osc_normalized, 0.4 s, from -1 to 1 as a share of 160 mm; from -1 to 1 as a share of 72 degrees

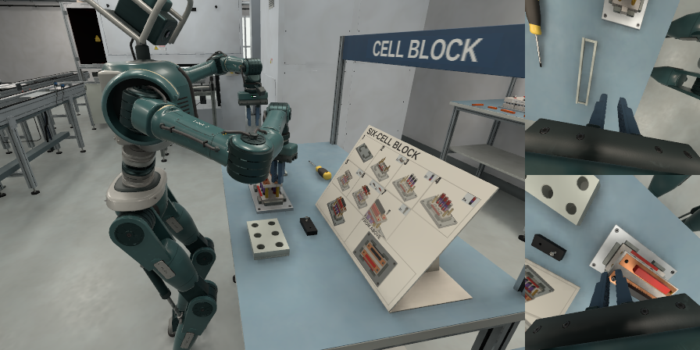R 401 -157 96, 0 0 -100, -74 67 0, 12. L 375 160 202, 0 0 -100, -100 0 0, 20. Base. Camera 208 -950 484, 16 89 -42, 98 -18 -1

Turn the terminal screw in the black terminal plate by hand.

[0.020, -0.003, 0.000, 0.000, 0.000, 0.704, 0.78, 0.000, 0.000, 0.000, 0.000, 0.000, 0.000, 0.64, 0.000, 0.000, 0.000]
